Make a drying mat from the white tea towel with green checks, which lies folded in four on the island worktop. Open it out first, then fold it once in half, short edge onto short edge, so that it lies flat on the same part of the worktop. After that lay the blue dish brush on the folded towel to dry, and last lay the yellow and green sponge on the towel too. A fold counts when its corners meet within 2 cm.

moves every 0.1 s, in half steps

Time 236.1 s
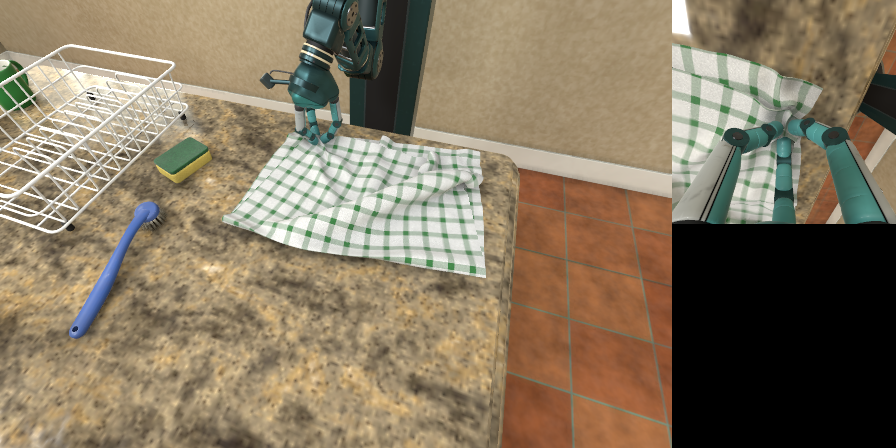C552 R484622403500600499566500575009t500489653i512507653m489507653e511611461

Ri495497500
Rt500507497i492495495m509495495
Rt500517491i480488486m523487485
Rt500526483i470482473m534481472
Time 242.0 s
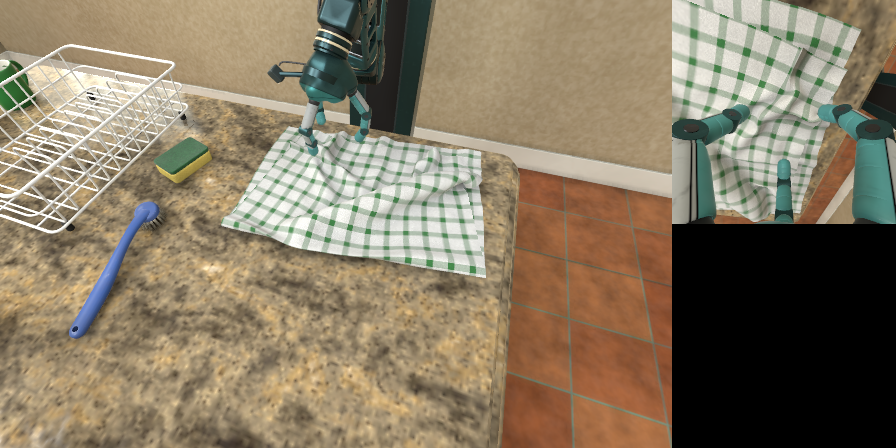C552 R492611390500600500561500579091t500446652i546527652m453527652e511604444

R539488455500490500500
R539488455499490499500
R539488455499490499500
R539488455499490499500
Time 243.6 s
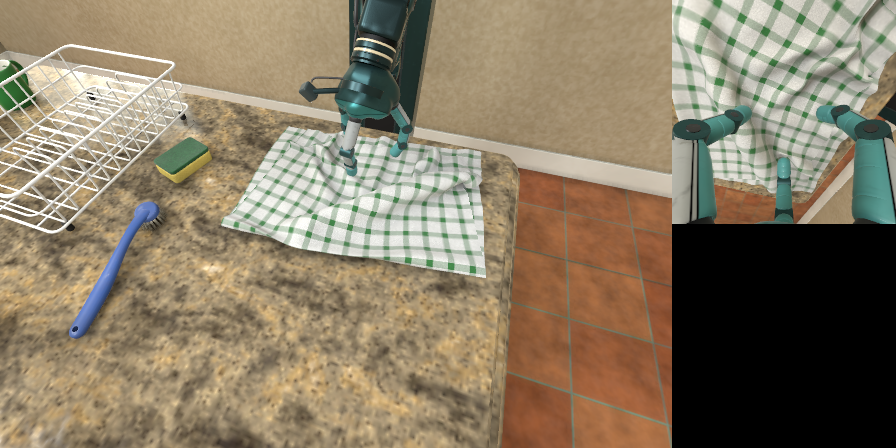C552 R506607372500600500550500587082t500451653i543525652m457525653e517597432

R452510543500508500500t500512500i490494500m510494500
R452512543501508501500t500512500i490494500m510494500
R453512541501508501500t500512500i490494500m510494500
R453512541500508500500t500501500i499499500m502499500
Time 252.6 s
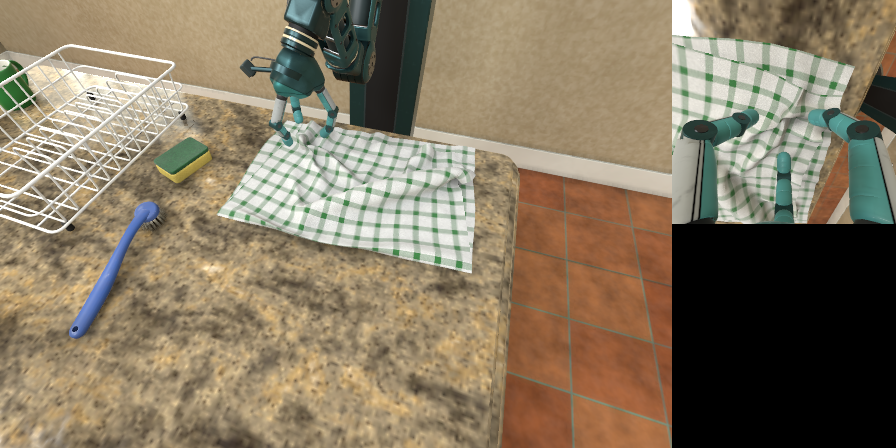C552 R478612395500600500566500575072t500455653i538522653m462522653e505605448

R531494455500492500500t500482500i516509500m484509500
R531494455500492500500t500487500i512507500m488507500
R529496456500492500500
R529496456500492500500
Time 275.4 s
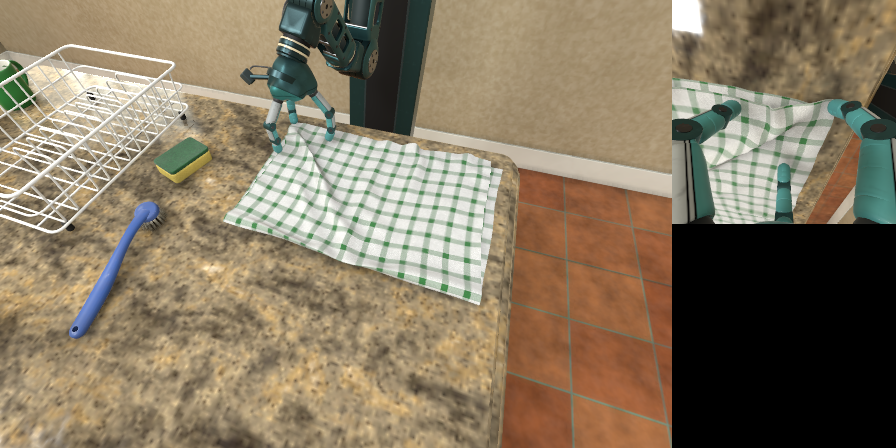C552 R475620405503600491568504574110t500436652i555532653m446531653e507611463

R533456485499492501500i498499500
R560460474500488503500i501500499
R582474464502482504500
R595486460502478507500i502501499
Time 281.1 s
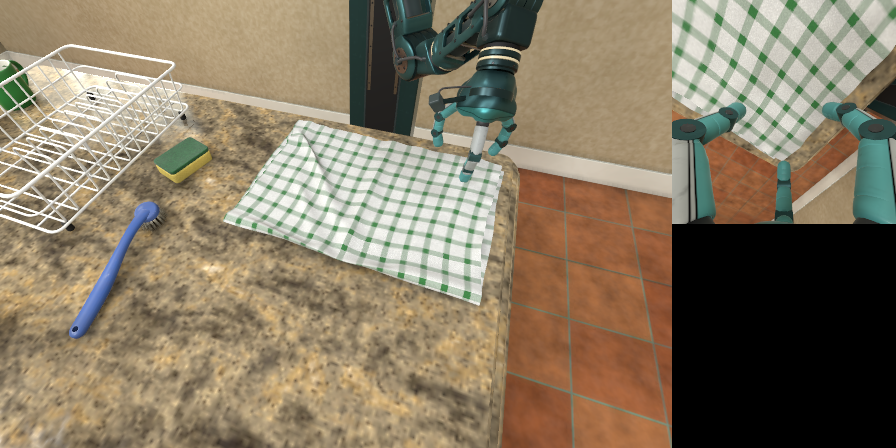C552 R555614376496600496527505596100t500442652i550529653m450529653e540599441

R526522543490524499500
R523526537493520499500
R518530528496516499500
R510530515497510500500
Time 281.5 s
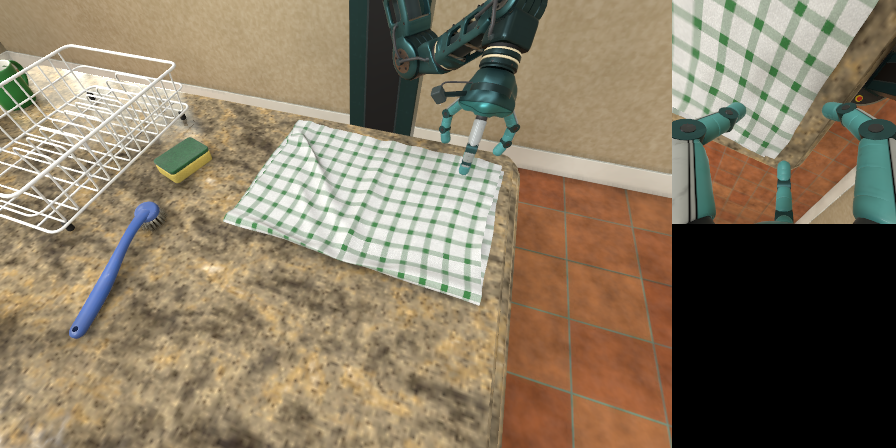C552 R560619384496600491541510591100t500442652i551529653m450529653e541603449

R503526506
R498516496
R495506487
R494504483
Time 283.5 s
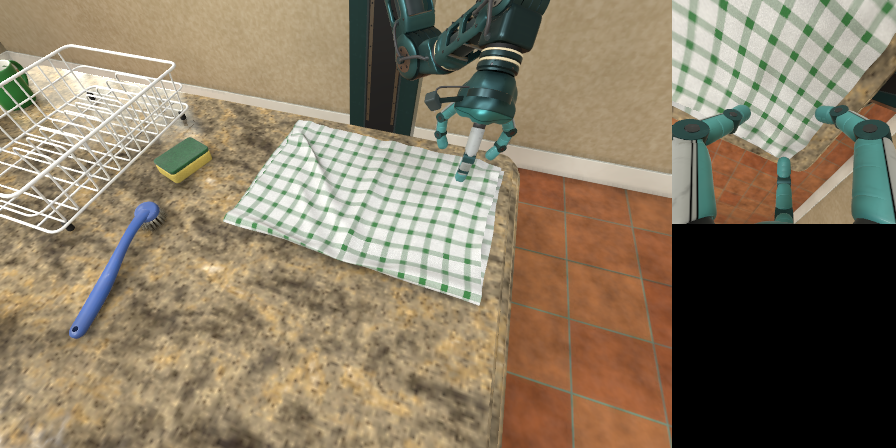C552 R553612373496600498535503594087t500447652i544525652m456526652e540597437

hold
hold
hold
R477490495499504499500i499500500m501500500
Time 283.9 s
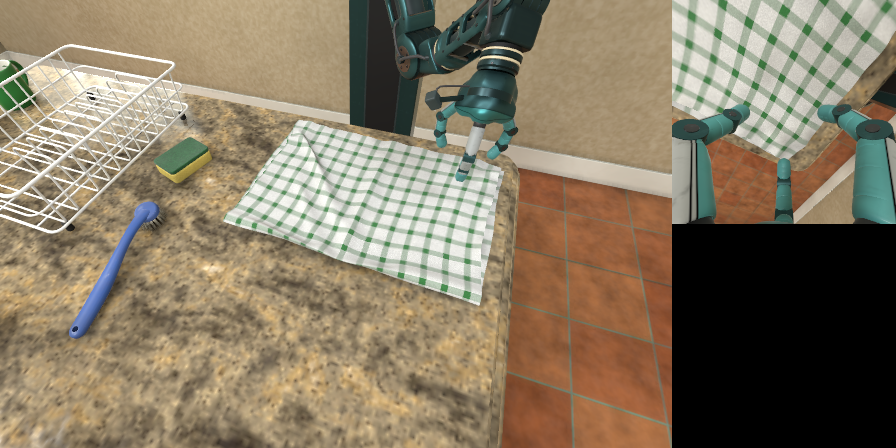C552 R554612373496600498535503594090t500447652i546526652m454526652e540597437

R453476492497510497500t500505500i493496500m507496500
R429464486494514495500t500502500i498499500m502499500
R416458482493516493500t500504500i495497500m505497500
R405458482493518496500t500514498i484491497m516491497
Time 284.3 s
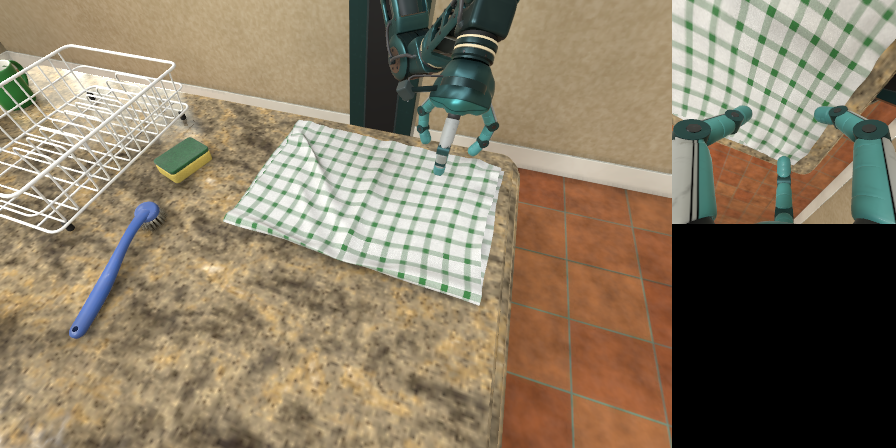C552 R541606370499600495543505590082t500450652i542524652m458524652e535596434

R402464483494520497500t500505500i498499500m503499500
R397474484497520497500t500505500i495497500m505497500
R395480484497518497500t500496501i507504501m494504501
R390488486499518499500
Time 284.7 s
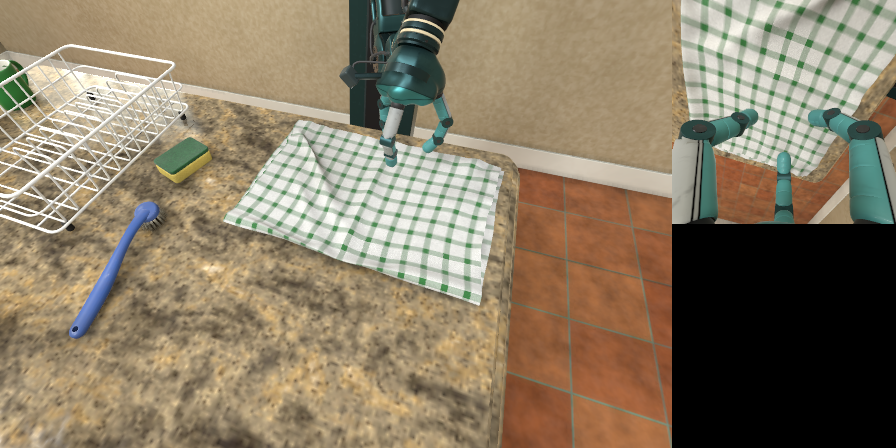C552 R520600367500600492555507583067t500457652i536521652m464521652e525594429

R388494486499518501500
R386498487500518503500
R389498487500518503500
R389498487499520501500
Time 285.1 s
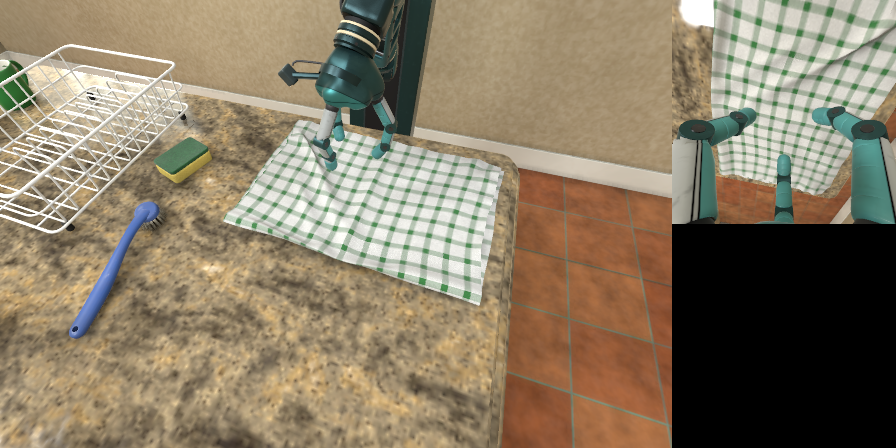C552 R497599364499600492565507576075t500455653i540523652m461523652e513592426

R389500487500520500500
R388498489499522501500
R388498489499522501500
R389498487499522501500
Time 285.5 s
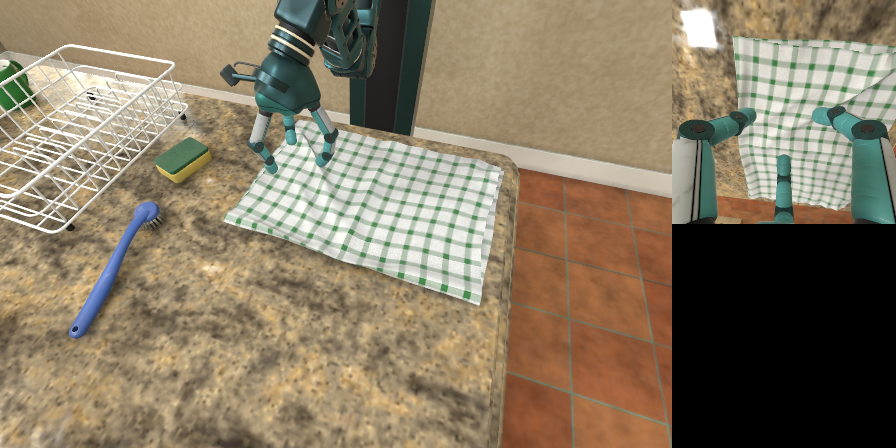C552 R474599362498600492576507565075t500455653i540523652m461523652e502588424

R389498487497522503500
R388498489496522504500
R388498489493520505500
R389498487493518505500
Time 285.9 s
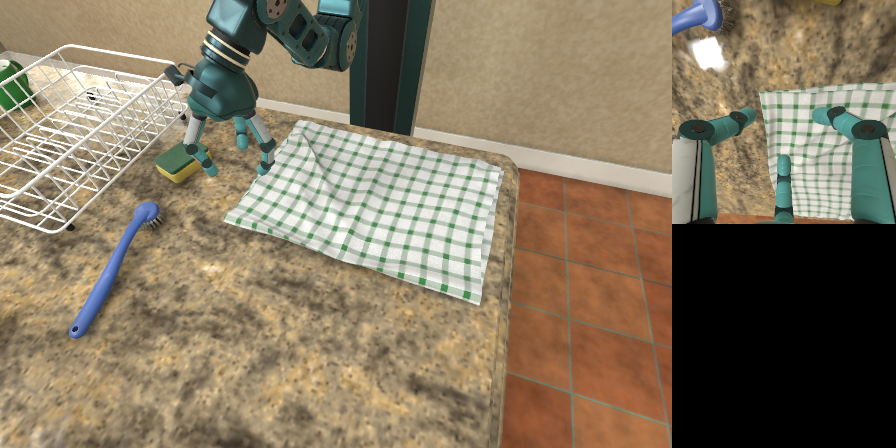C552 R451599359495599490584509553075t500455653i540523652m461523652e491582422

R391500489492518506500
R393504489490518507500
R398510487489518509500
R403518487489518509500
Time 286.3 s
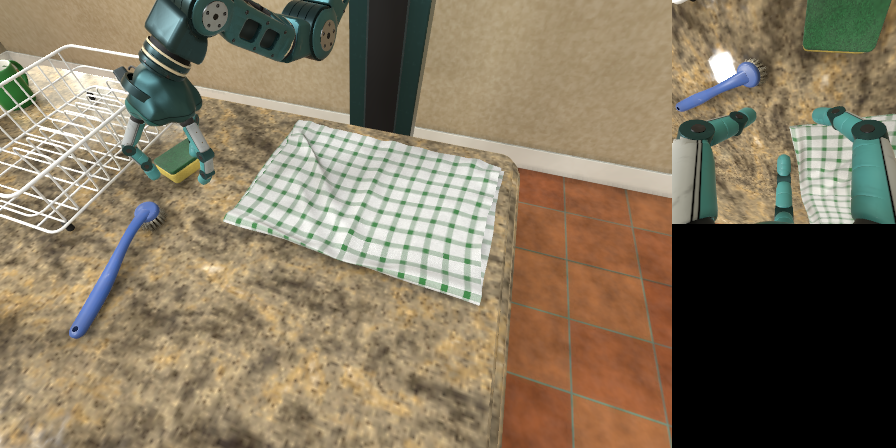C552 R429600357490598486590515541075t500455653i540523652m461523652e481576422

R412522486488518510500
R426522489490516510500
R446520491492512509500
R470512494495508506500
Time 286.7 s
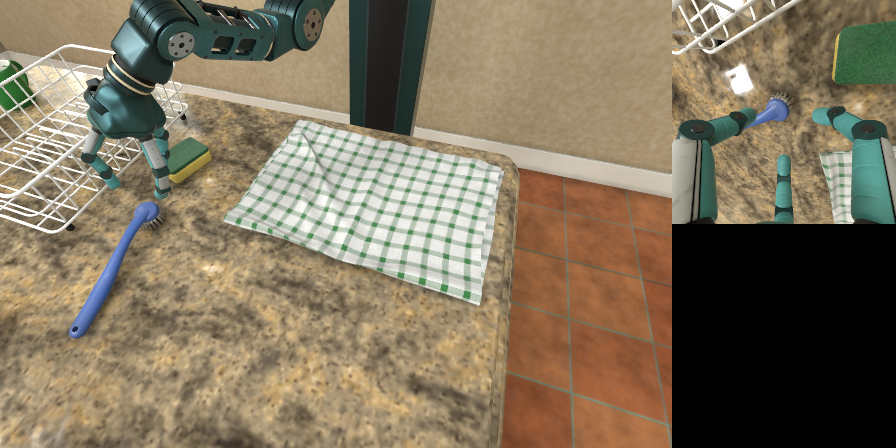C552 R413604354483597481593522530075t500455653i540523652m461523652e476571422

hold
hold
hold
hold
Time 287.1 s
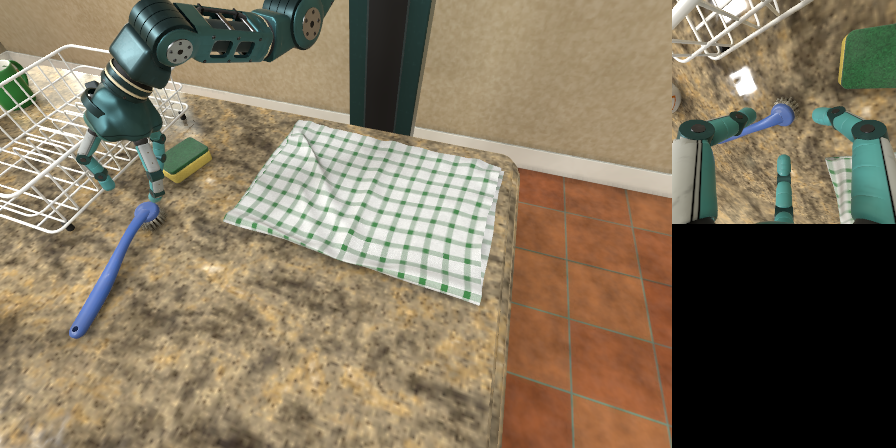C552 R412604354481596481593524528075t500455653i540523652m461523652e476571422

hold
R496524496
R493548493
R490560490
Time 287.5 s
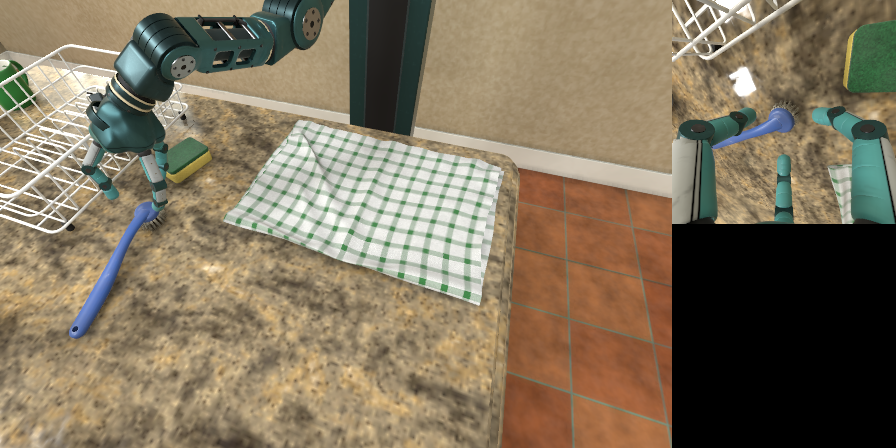C552 R411611353481596481593524528075t500455653i540523652m461523652e476571422

R491554489
R493546490
R493536493
R496520496
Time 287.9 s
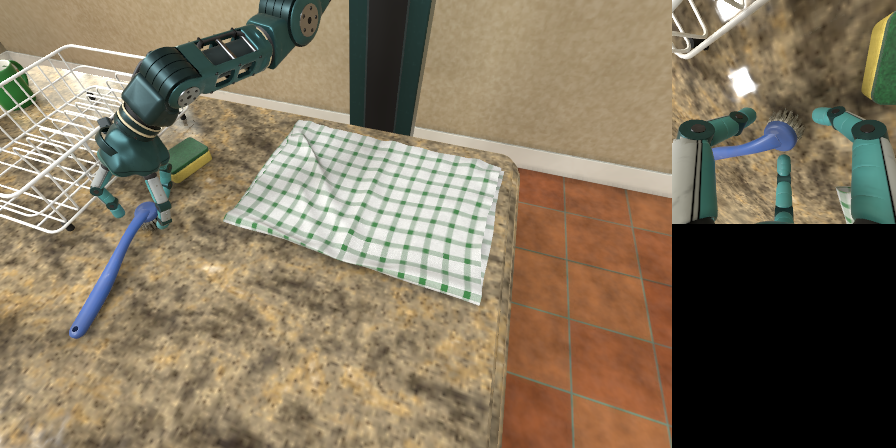C552 R410620351481596481593524528075t500455653i540523652m461523652e475569422

hold
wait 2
Rt500505500i496498500m504498500
hold
Rt500505500m504498500
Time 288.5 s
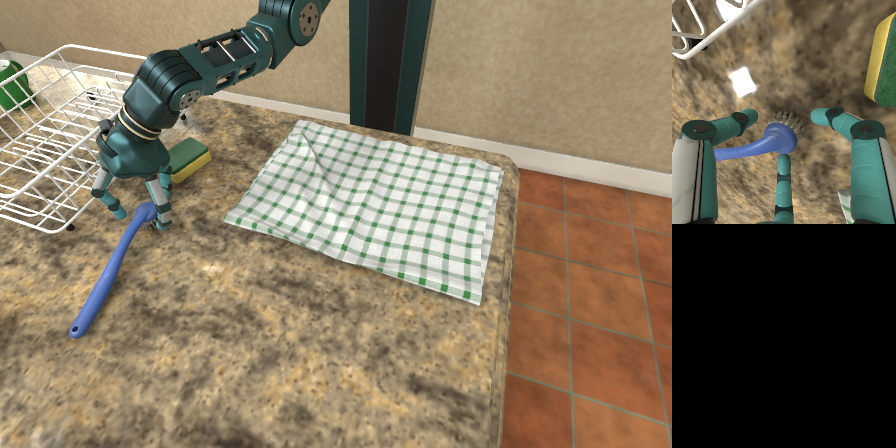C552 R410620351481596481593524528069t500458653i538522652m463521652e475569421

Rt500505500i496498500m504498500
Rt500505500i496498500m504498500
Rt500505500i496498500m504498500
Rt500505500i496498500m504498500
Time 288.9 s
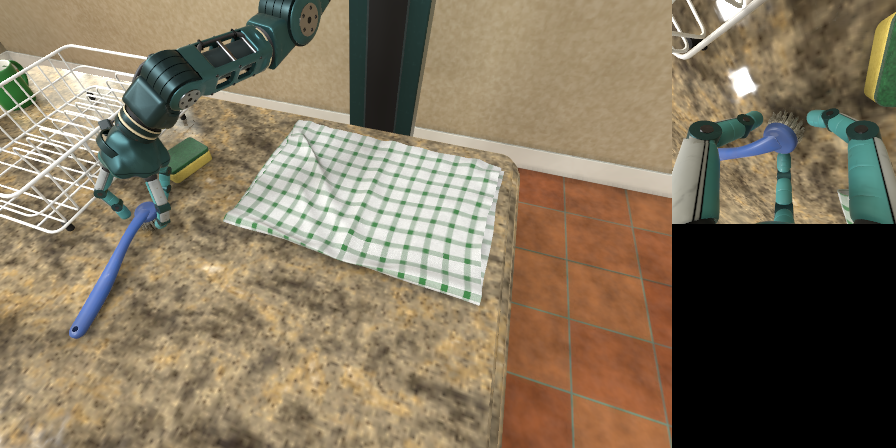C552 R410620351481596481593524528059t500464653i534519652m467519652e475569421

Rt500505500i496498500m504498500
Rt500505500i496498500m504498500
Rt500505500i496498500m504498500
Rt500505500i496498500m504498500
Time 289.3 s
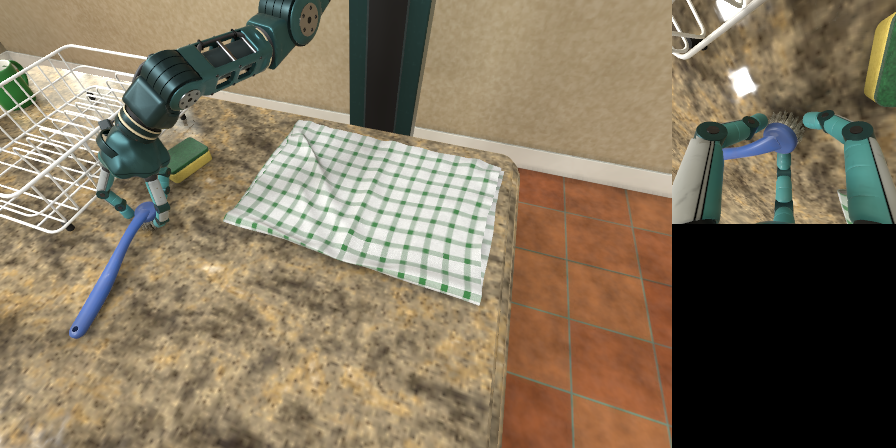C552 R410620351481596481593524528048t500470653i529517652m471516652e475569421

Rt500505500i496498500m504498500
Rt500501500i497498500m501500500
Ri497498500m499500500
Ri497498501
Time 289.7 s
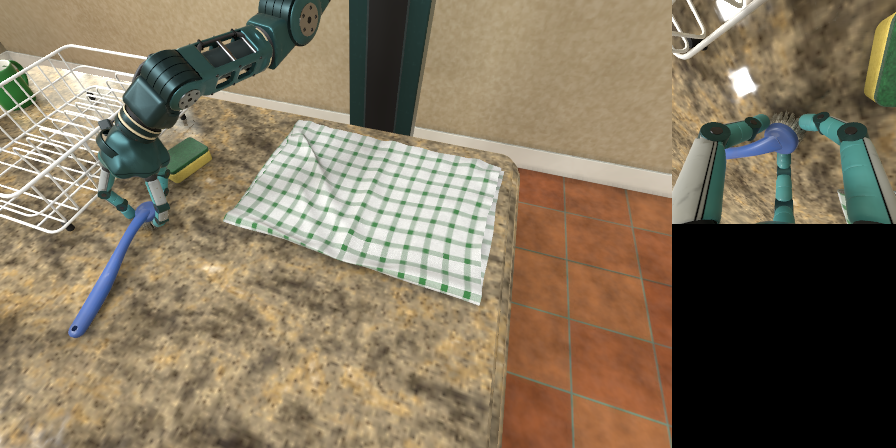C552 R410620351481596481593524528043t500472653i525514652m472516653e475569421

Ri497498501
Ri496498500
Rt500505498i496497498m505497498
Rt500512496i488493494m514492495
Rt500513495i487492493m516491494
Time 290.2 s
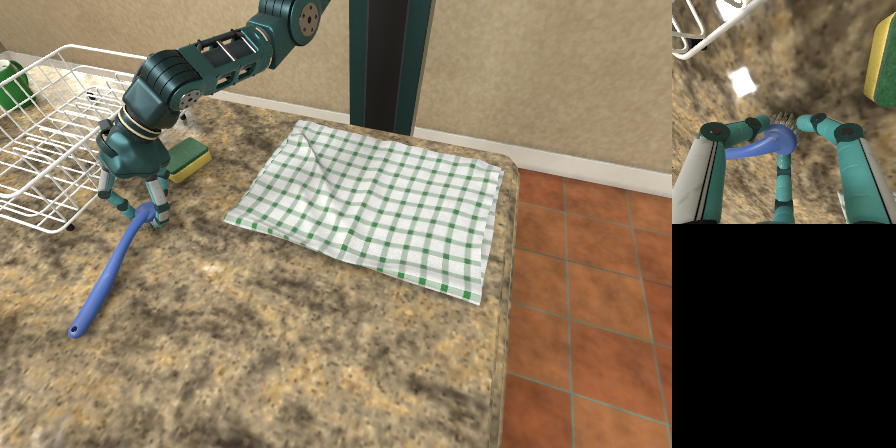C552 R410620351481596481593524528040t500473652i522513652m473516652e475569421

Rt500514495i485491493m517490493
Rt500511496i491494496m515491494
Rm515491494
Rm516490494
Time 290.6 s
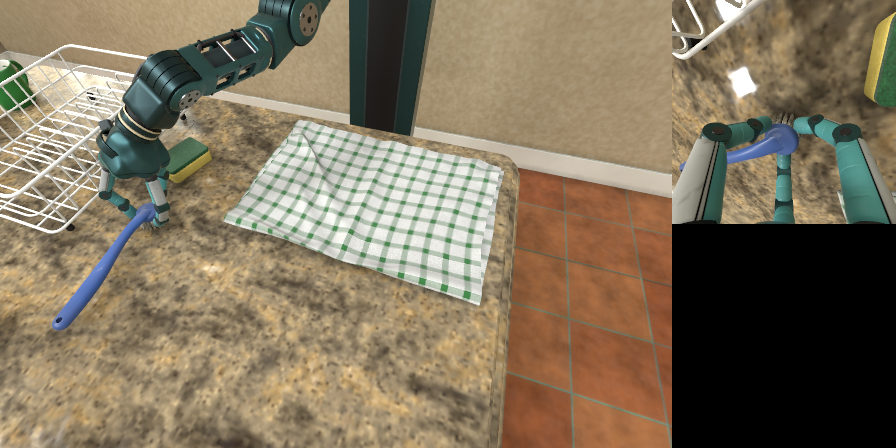C552 R410620351481596481593524528036t500475652i519511651m473516652e475569421

Rm515490494
R501488501
R503468503
R510448504i492496497m515490494
R519434504m515490494
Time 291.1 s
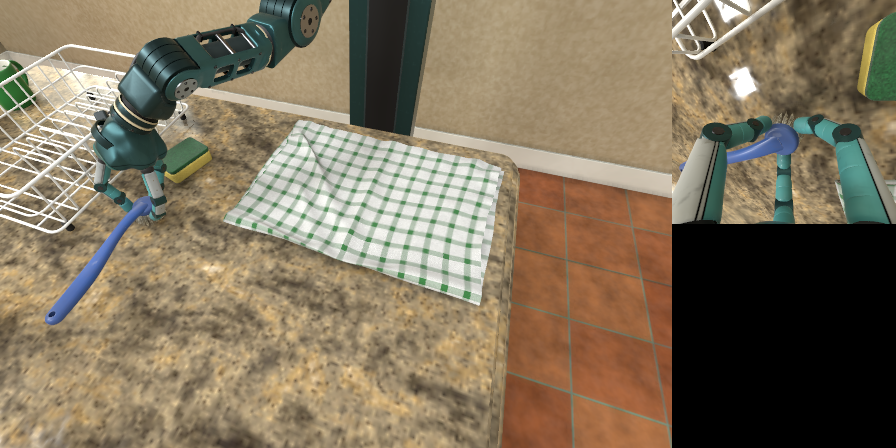C552 R410614352481596481593524528036t500475652i519511651m473516652e475570422

R526434505t500512495i490495496m517488493
R526440505t500514494i488494494m519487491
R520458505t500515493i486493493m521486490
R510478504i486493493m521486490
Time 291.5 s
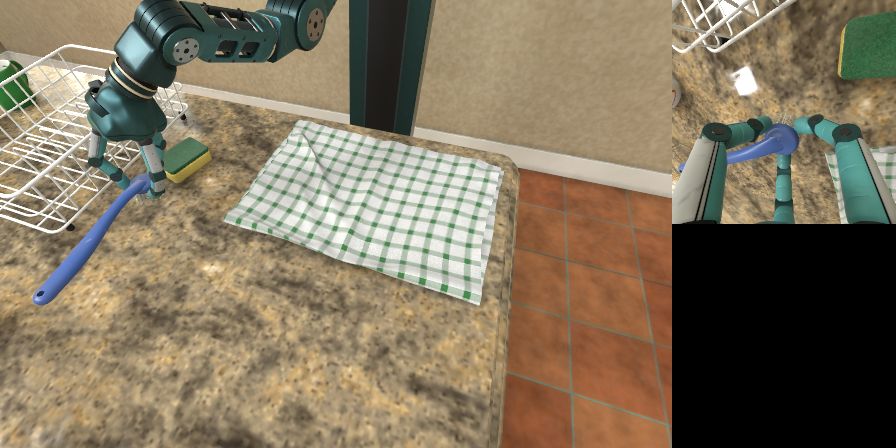C552 R415602353481596480593524528036t500475652i519511651m473516652e477571421

Rm521485490
Ri486493494m520486490
Ri486493494m520486491
R514500502500498500500i486494494m520486491
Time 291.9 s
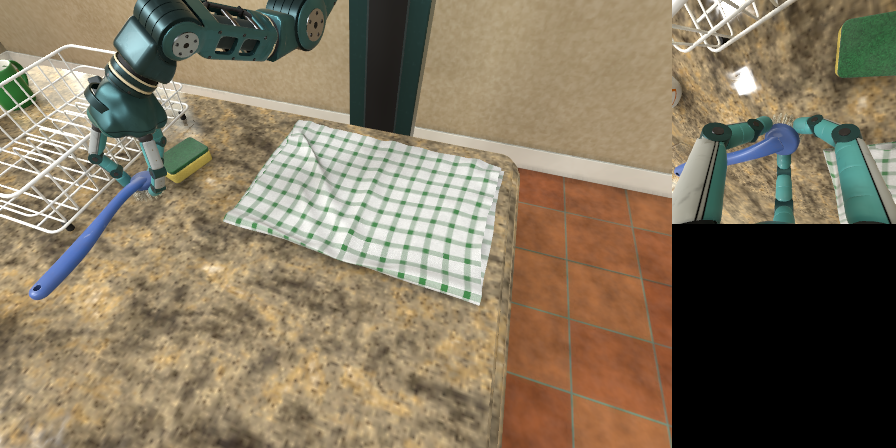C552 R415602353481596481593524528035t500475651i519511651m473516652e477571421

R539498508500496500500i486494493m520485490
R568498514501492499500t499514494i486494493m520485490
R590496518501490499500t499514494i486494493m520485490
R603498522503488497500t499514494i486494493m520485490
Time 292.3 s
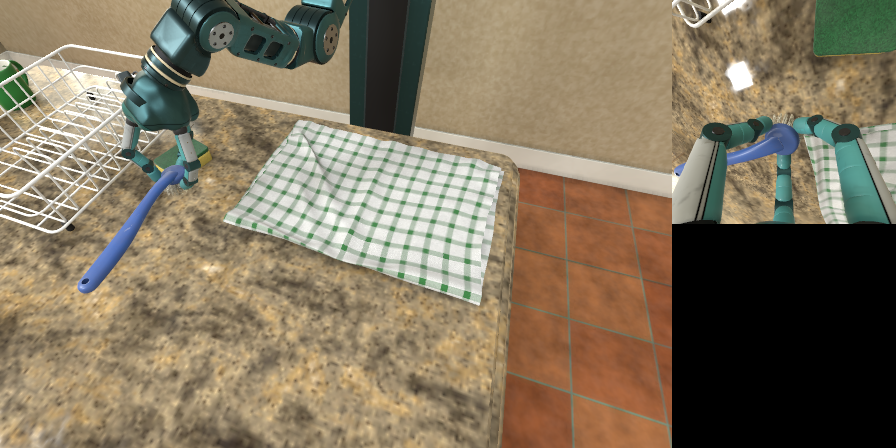C552 R430601356483596480591523534035t500475651i519511651m473516652e483579424

R607498523503488494500t499514494i486494493m520485490
R608498524503488494500t499514494i486494493m520485490
R608498524504488496500t499514494i486495494m520484490
R610498523504486496500t499514494i487495494m520484490
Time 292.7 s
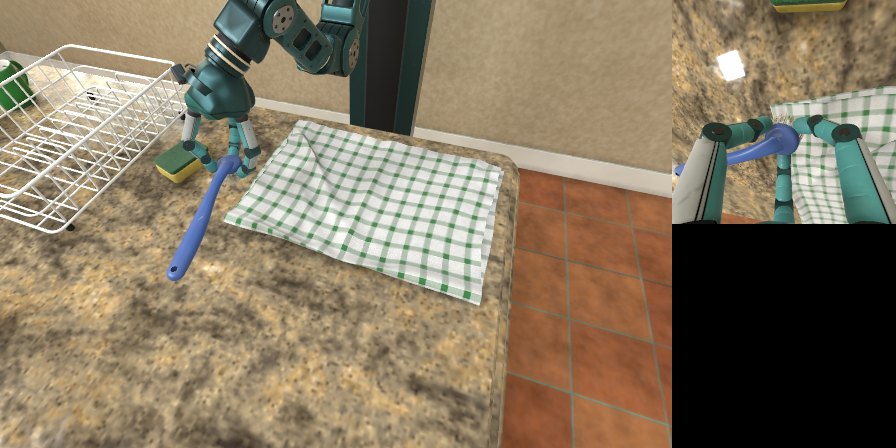C552 R452601361487597481589520542035t500475651i519511651m473516652e494588427

R610498523504486496500t499514494i487495494m520484490
R610500523503488497500t499514494i487495494m520484490
R608504524503490497500t499514494i487495494m520484490
R608506524506488497500t499514494i487495494m519484490
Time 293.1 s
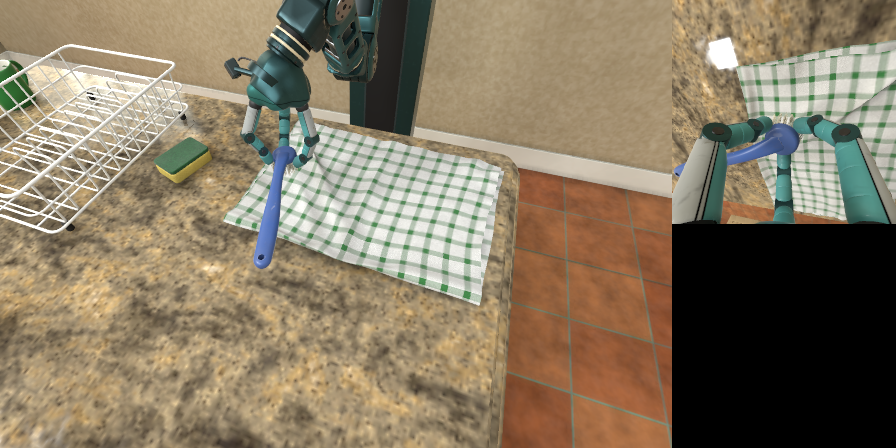C552 R474601366490598481585518549035t500475651i519511651m473516652e504594430

R607508523506488497500t499514494i487496494m519484490
R608508521506488497500t499514494i487496494m520484490
R608512524507490498500t499514494i487496495m520484490
R607512523507490498500t499514494i487496495m519484490
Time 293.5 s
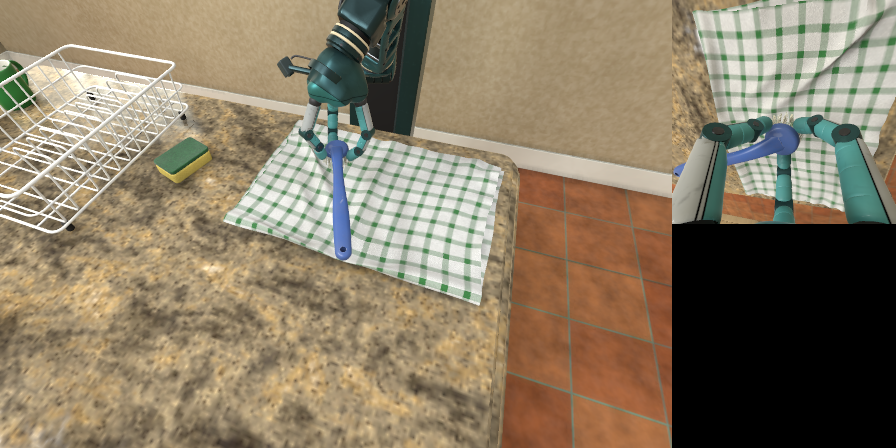C552 R496603370492599485581515557035t500475651i519511651m473516652e515598433

R607514523507490498500t499514494i488496495m519484490
R607512523506490500500t499514494i488496495m520483490
R606512524506490500500t499514494i488496495m520483490
R601516523504490498500t499514494i488497495m519483490
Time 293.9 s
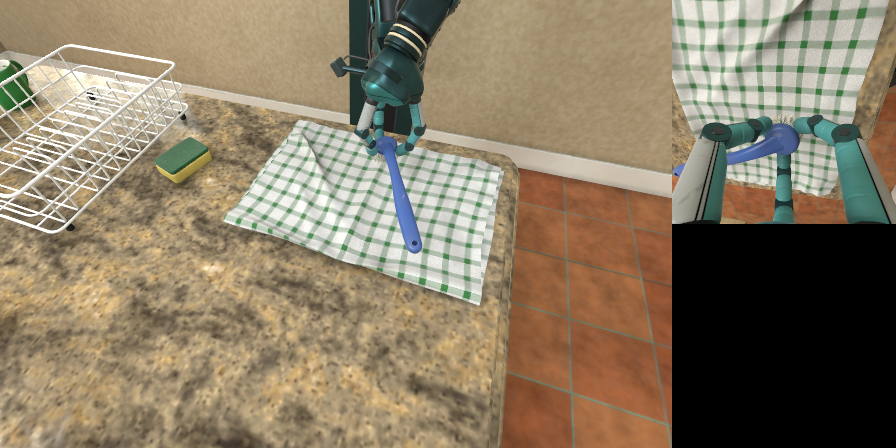C552 R515606375493599487577514562035t500475651i519511651m473516652e526600437

R593526520506490497500t499514494i488497495m519483490
R571538517504494498500t499514494i488497495m519483490
R546546510t499514494i488497495m519483490
R521544503t499514494i488497495m519483490
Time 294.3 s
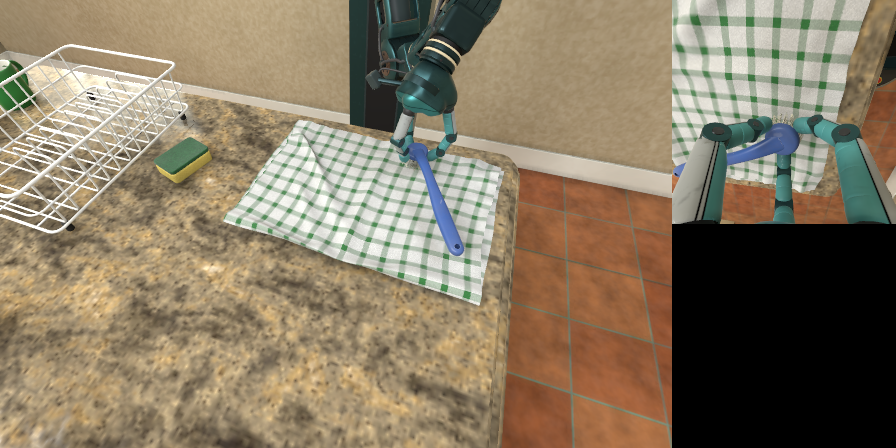C552 R531614378494599490574512566035t500475651i519511651m473516652e532602442

R507536501t499514494i488497495m519483490
R500522500t499514494i489497496m519483490
Rt499514494i489498496m519483490
R500502500t499514494i489498496m519483490
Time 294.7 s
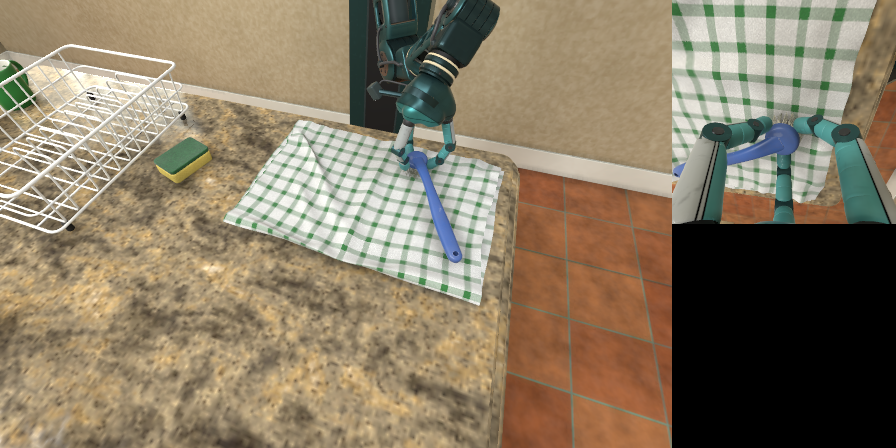C552 R532618378494599490575511566035t500475651i519511651m473516652e531604445

Rt499514494i489498495m519483489
Rt499514494i489498496m519483489
Rt499507497i494499498m510491496
R500502500504500501500t500501500i500500501m500500501
Rt500499500i501500500m499500500
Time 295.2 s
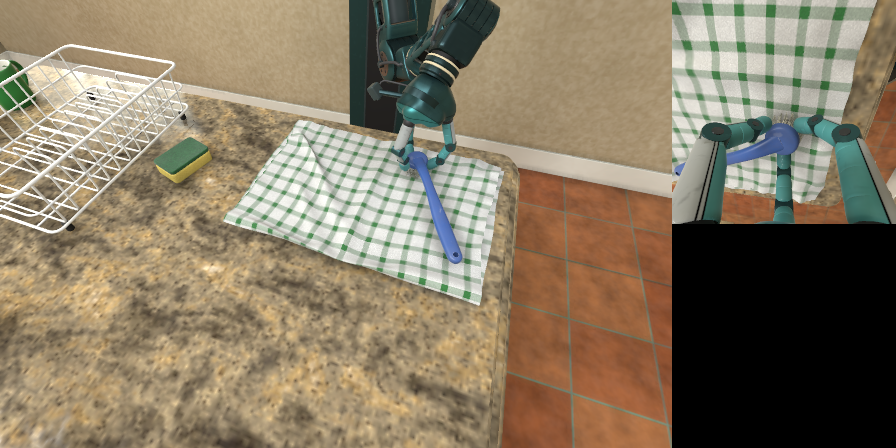C552 R532618378494599491574511566037t500475652i519511651m472516652e531603444

R500500500503500500500t500499500i502501500m499501500
R500500500t500498499m499501499
Rt500498500i503502500m498501500
Rt500490500i510506501m493504500
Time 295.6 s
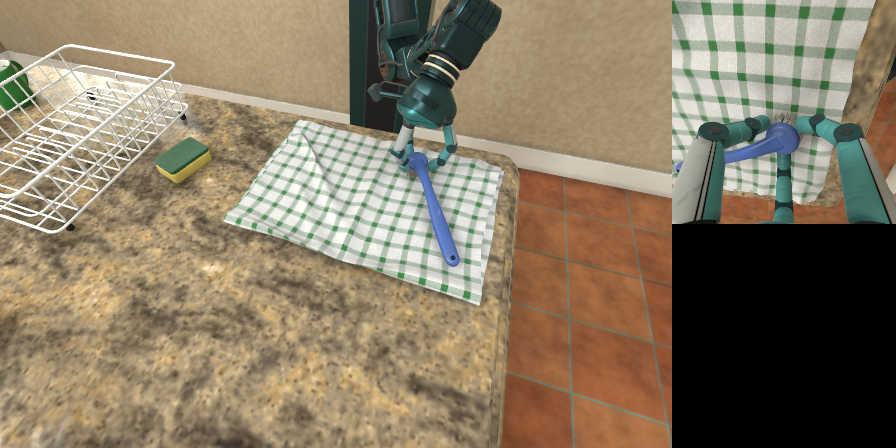C552 R532619378494599492574510566041t500472652i521512651m470517652e532603444

Rt500487501i514508501m490506500
Rm492505500
Rm497502500
Rt500498500i503502500m501500500
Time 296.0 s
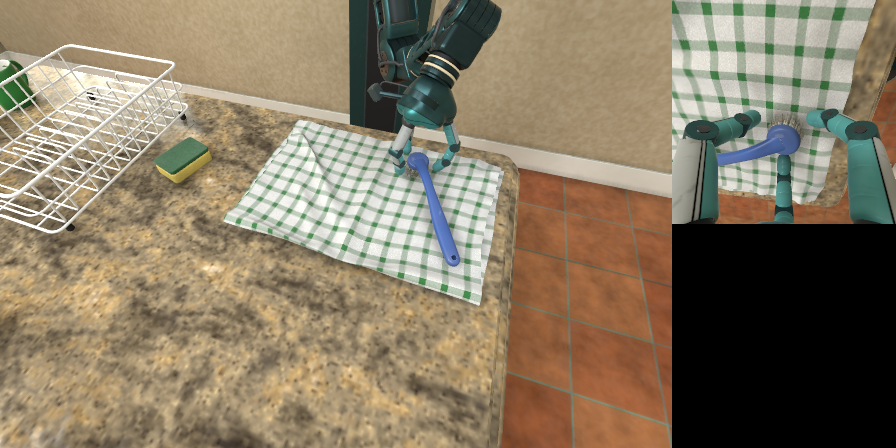C552 R532619378494599492574510566066t500460652i534520652m462522652e532603444

R500490500t500494500i505503500m498501500
R500472500499500499500t500489500i510506500m492504500
R500452500496498499500t500495500i505503500m496502500
R496440499492496500500t500493500i507504500m493504500
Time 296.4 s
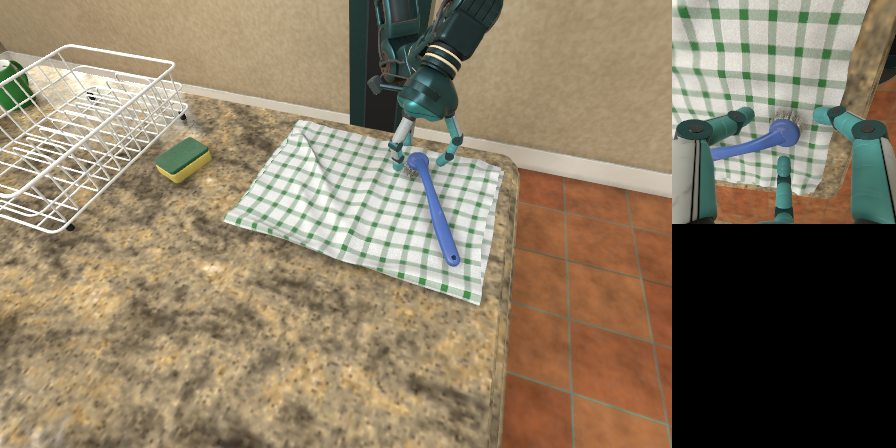C552 R532614378494599491574510566081t500451652i542524652m457525652e532602442

R479438499487498502500t500493500i507504500m494504500
R452444499487504502500m495503500
R425460499493510502500
R404478498499516501500
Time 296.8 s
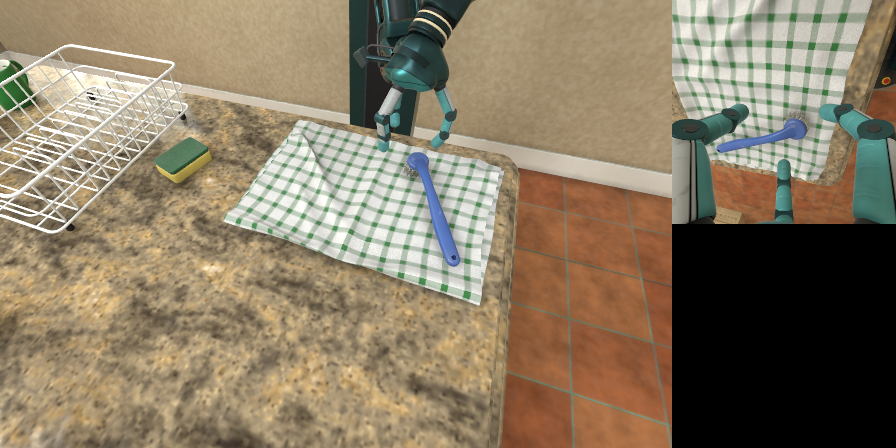C552 R523602378493598483575516564094t500445652i548528652m452528652e530600438

R392490496501522501500
R389494496501524501500
R389494496501522501500
R390494499501522501500
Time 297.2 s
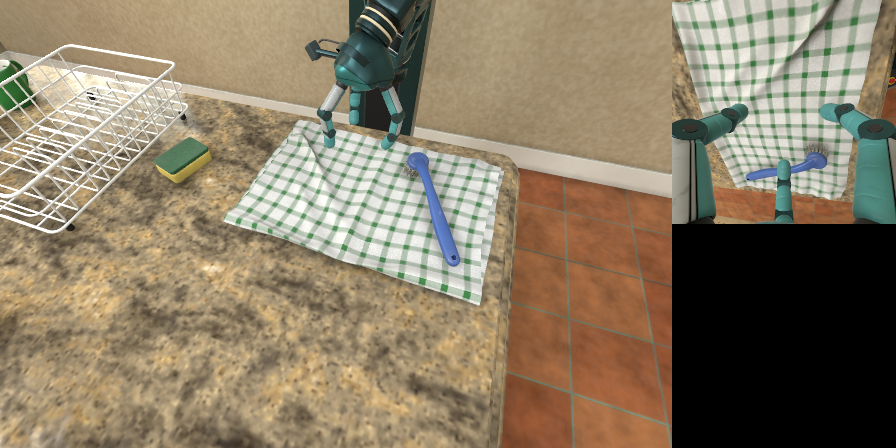C552 R501601377490598485584516552094t500445652i548528652m452528652e520599435

R390494501500524500500
R390496504500524500500
R390498507503524500500
R391500511503526500500
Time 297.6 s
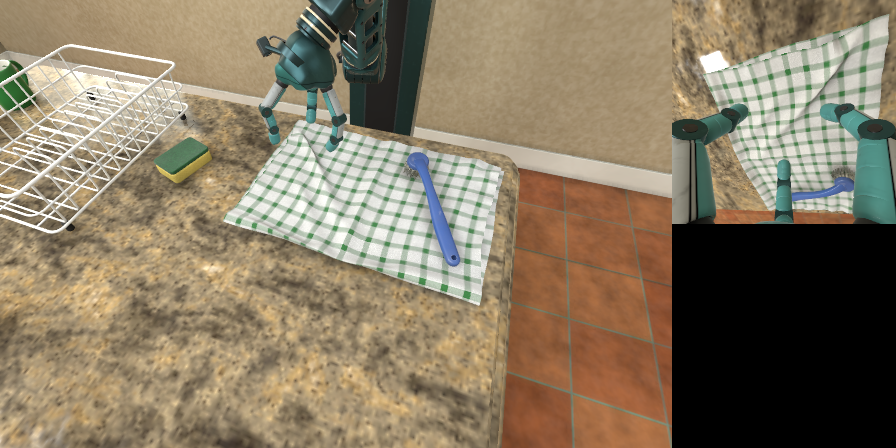C552 R478600378489599488592515537094t500445652i548528652m452528652e509596432

R390502516501526501500
R392504520500526500500
R392504523501528499500
R392504523503528500500
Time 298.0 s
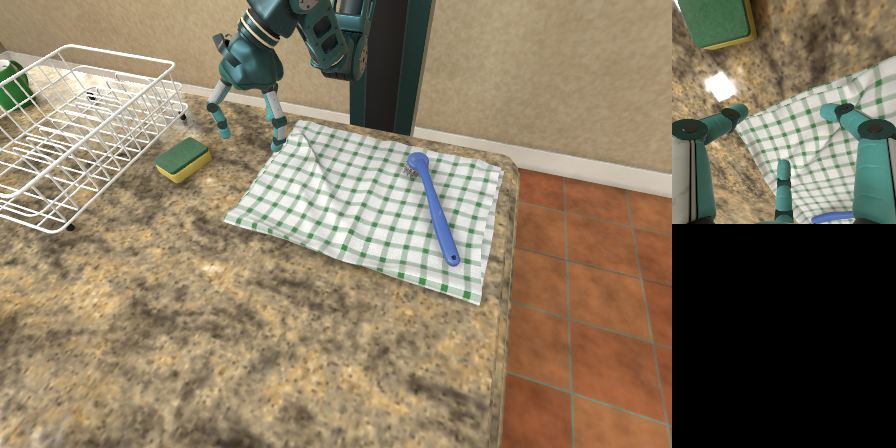C552 R459601381488599491597513522094t500445652i548528652m452528652e497594432

R392506523501528501500
R393506524501526501500
R396506524501526501500
R398506522501526501500
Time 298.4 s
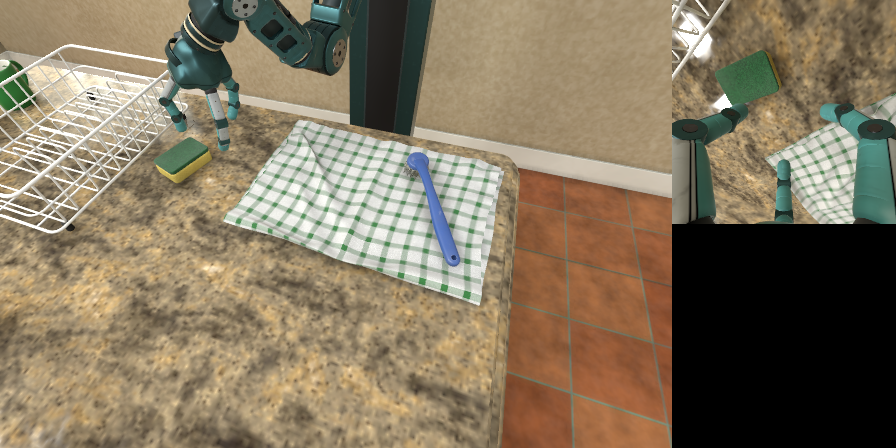C552 R434602387487599496599513501094t500445652i548528652m452528652e486589432

R409504519501524501500
R427502517501518501500
R454502512500512503500
hold
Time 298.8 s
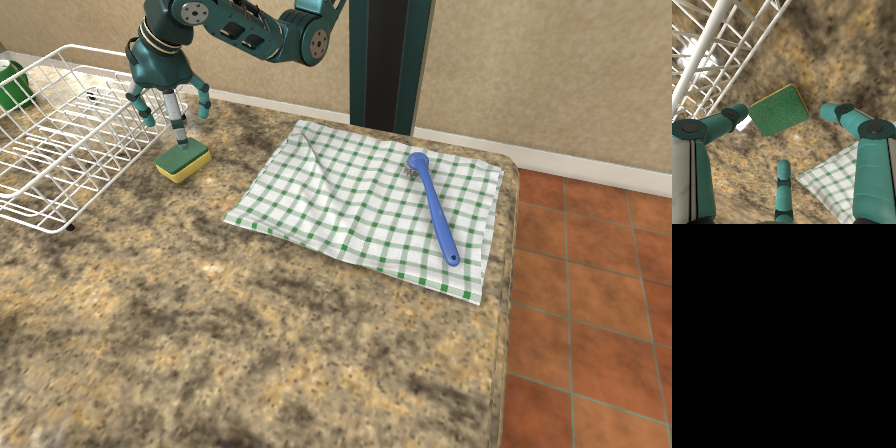C552 R418603390487599499598513487094t500445652i548528652m452528652e478584432

R497500500
hold
hold
hold
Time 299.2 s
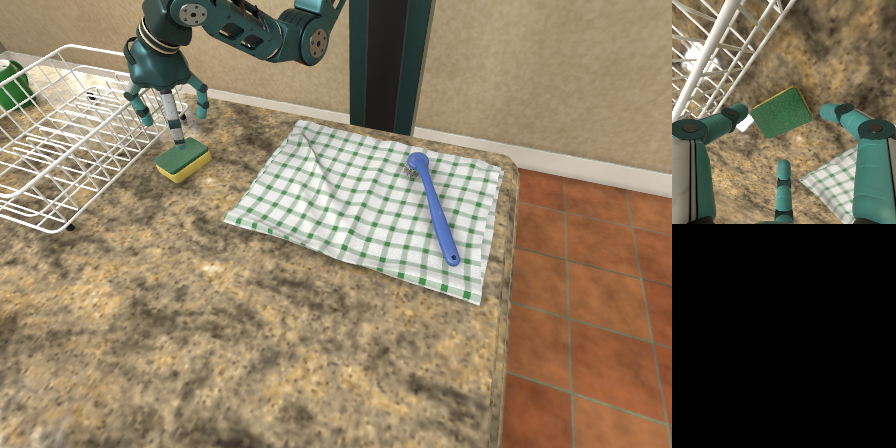C552 R418603390486599499598514487094t500445652i548528652m452528652e478584432

R499520499
R496540499
R494556500
R493558499
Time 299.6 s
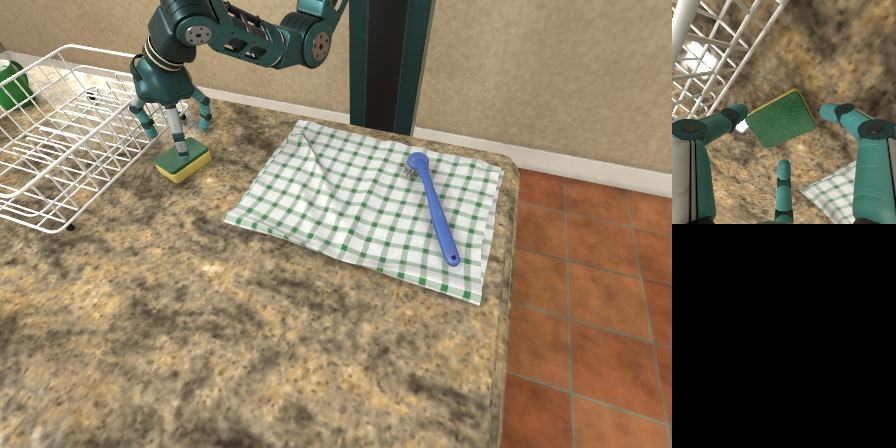C552 R417611390486599499598514487094t500445652i548528652m452528652e479586434

R494552500
R496542499
R496534499500500500500
R496530499
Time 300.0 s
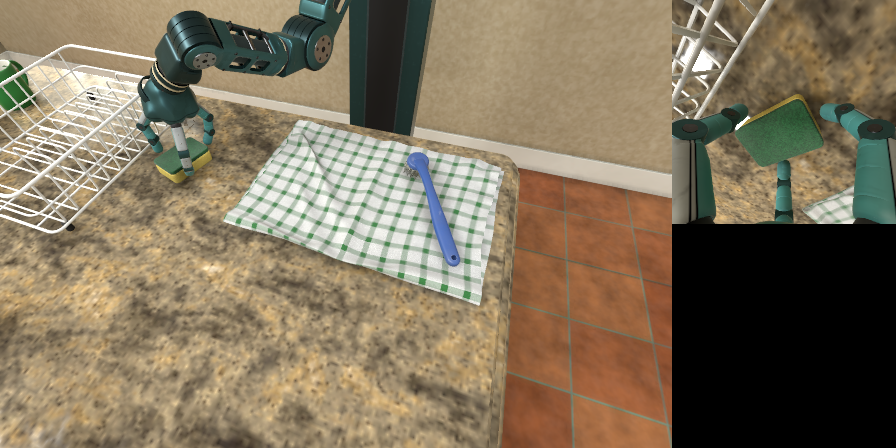C552 R416620390486599499598513487094t500445652i548528652m452528652e480588436

R499520501
hold
R500500500
hold
Rt500503500i497498500m502499500
